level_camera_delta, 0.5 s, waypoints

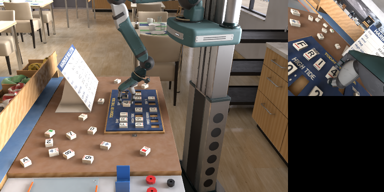R -83 669 1296, 3 100 -1, -99 3 -10, 21, tips 15 21 124, 15 71 126, 7 44 67. Base. Camera 1540, 1 44 90, 100 -2 0

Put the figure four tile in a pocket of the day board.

R567523456496488488485t501506499i501494499m500500500 B500500500
